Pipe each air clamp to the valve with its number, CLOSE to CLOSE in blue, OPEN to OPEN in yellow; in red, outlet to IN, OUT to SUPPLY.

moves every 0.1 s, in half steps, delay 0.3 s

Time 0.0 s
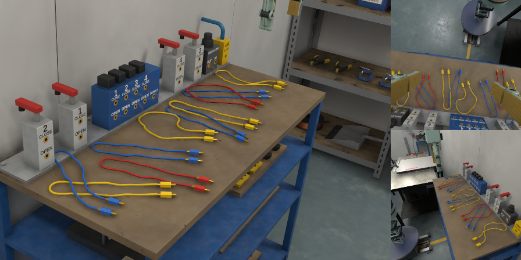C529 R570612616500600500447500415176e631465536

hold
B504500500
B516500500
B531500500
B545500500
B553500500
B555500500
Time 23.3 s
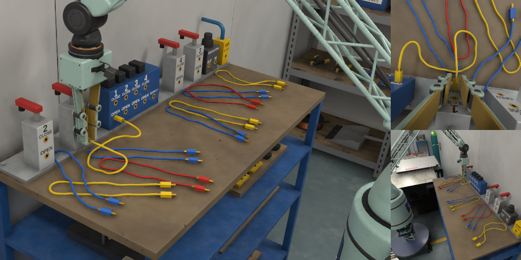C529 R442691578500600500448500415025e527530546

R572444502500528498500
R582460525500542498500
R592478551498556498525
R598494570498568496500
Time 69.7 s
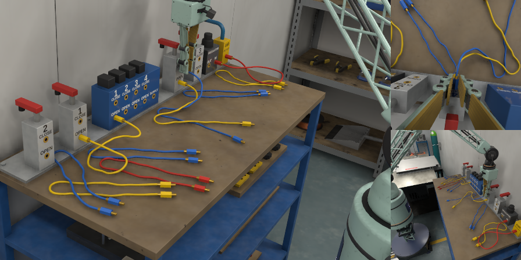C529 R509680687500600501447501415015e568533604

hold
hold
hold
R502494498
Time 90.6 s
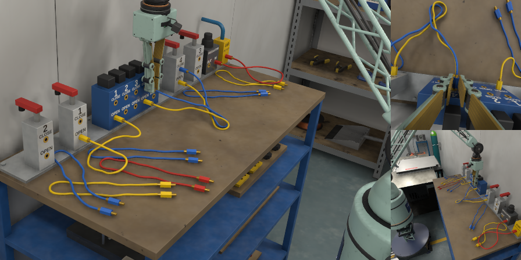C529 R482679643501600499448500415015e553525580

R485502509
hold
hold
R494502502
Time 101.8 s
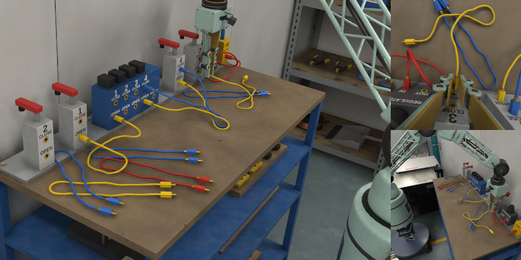C529 R529692712500600499447500415015e576548623

hold
hold
R491500507
R487500509
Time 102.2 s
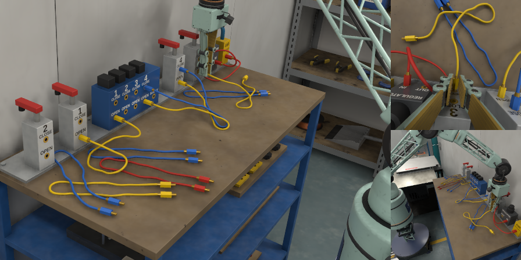C529 R527692714501600499447499415015e575551624

R481500514
R477502516
hold
hold
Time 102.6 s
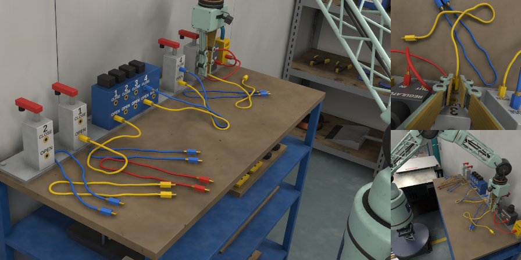C529 R527692714501600499447499415015e575551624

R494500504
R502500500
R504500498
hold
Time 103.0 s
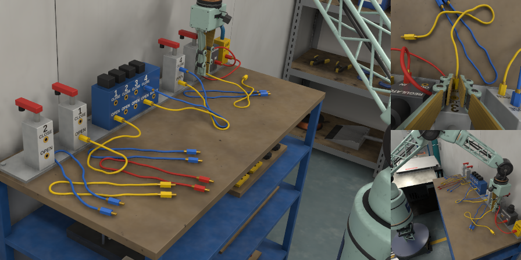C529 R526692715501600498447499415015e574553625

hold
R500500498500498500510
R500500498500498500509
hold
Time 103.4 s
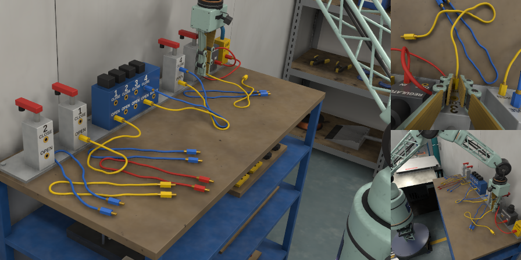C529 R526692714500600500447500415015e575551623

hold
hold
hold
hold
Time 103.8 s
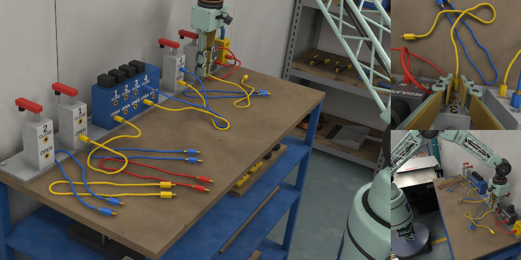C529 R526692714500600500448500415024e575551623

R504498500
R508494495
R513482491
R519470488
R529450482500502500500
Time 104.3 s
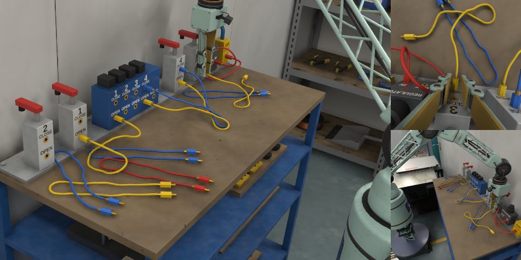C529 R526692714500600500448500415025e575550623

R536432479500506500500
R543422481498516500500
R547424490498528498500
R557440507498546498500
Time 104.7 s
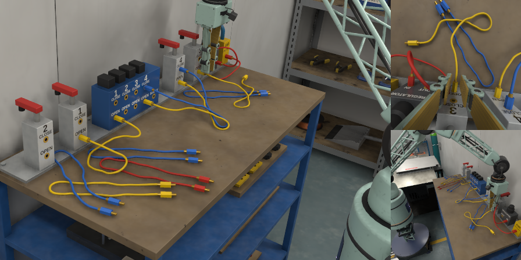C529 R530686712500600500447500415025e578544620

R562456523496562498511
R568480545496578500500
R571494556498590498500
R571500560498596498500
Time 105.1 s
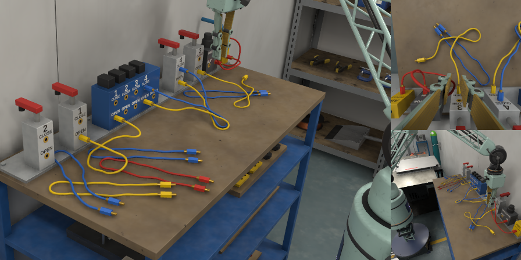C529 R540671710500600501431501427025e586533614

R567502559500592498500
R560502553500582500500
R552500546502570500500
R539502533502552498500
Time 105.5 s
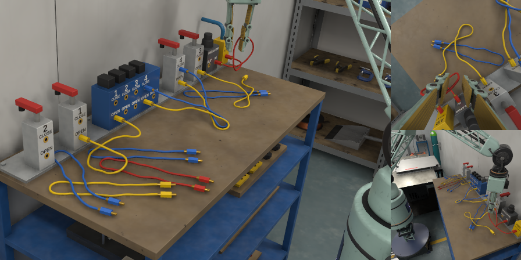C529 R554668720500600499402499482036e594536620

R524500520502532498500
R511500509502516498500
hold
hold
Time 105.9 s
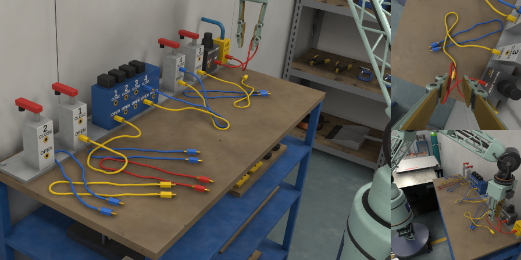C529 R565668730499600499406500533036e600540626

hold
R496500494
R491500487500502500500
R482500471500504500500
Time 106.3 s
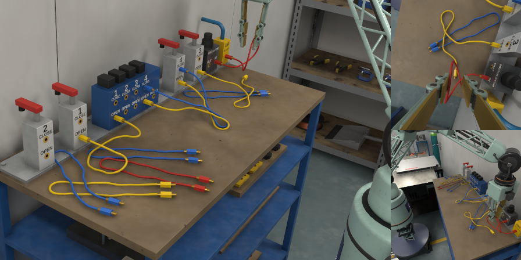C529 R567668731500600499408500540036e600541627

R475500458500506500500
R470502448500508500500
R470510448500510500500
R475524458500508500500
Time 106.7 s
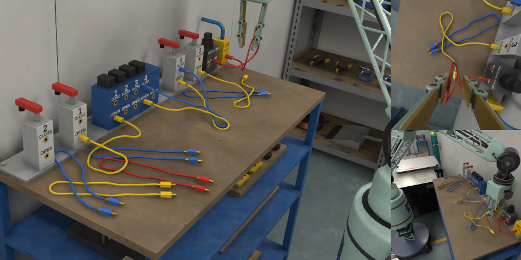C529 R565668728500600500409500541036e600539625

R481536469498506500500
R489554485498506500500
R498562494
R500562500498502500500
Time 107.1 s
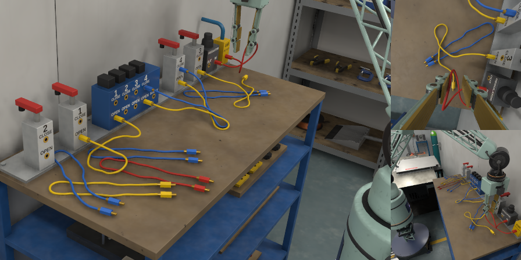C529 R559671718500600501412499547036e596533619

R500552502500502500500
R500536500
R500524498
hold
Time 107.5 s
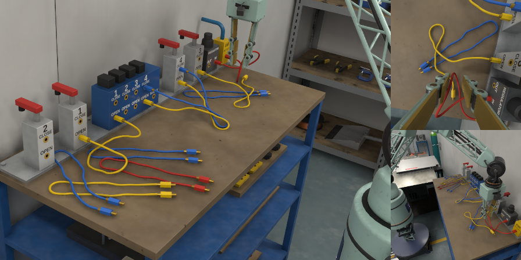C529 R558683716500600500413500549036e594537622

hold
hold
hold
hold
